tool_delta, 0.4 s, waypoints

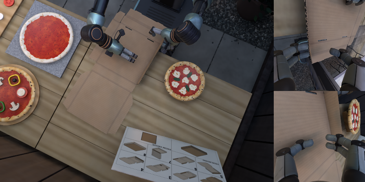R -28 1058 333, 66 73 -18, 55 -63 -54, 29, tips 0 -23 129, 12 23 131, -12 23 131. L 97 1043 413, -40 88 24, -76 -47 45, 49, tips 0 34 131, 12 -33 131, -12 -32 131. Base. Camera 1086, 0 99 16, 100 0 0

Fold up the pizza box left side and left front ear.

R499491510497501499509t500492503i500500500m500500500 L502507501501500502486t500500500i500510496m500500501 B500500500
